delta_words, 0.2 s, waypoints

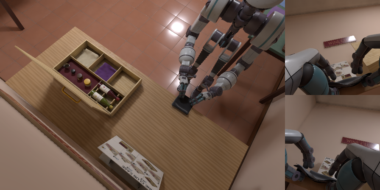R 434 1360 600, -14 43 -89, -29 -88 -37, 20, tips 22 38 153, 30 78 154, 6 79 154. L 508 1359 543, -82 42 -39, 28 88 38, 22, tips 22 -37 153, 30 -79 155, 6 -78 155. Base. Camera 2197, 7 91 40, 100 -8 0

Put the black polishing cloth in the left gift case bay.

R right 1 down 1 away 1 open 2t500499500i500500500m500499500 L down 2 away 1 close 7t500496500i500505500m500504500 B500500500
